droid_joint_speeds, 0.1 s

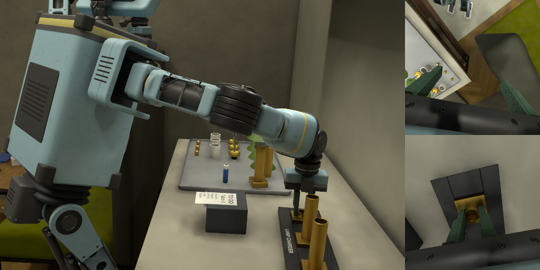R joints 86 85 -90 92 -93 68 -37, 379 -579 866, 0 -1 -100, 70 -72 1, 24. L joints 3 139 37 119 138 -79 47, 353 249 1213, 0 0 -100, 0 100 0, 110. Torso joints 471. Base. Camera -516 -1195 1382, 62 73 -28, 77 -64 4

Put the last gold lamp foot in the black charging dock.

[-0.01, 0.00, -0.01, 0.00, 0.00, -0.01, 0.00, 0.66, 0.00, 0.00, 0.00, 0.00, 0.00, 0.00, 0.00, 0.00, 0.000, 0.000, 0.000, 0.00]
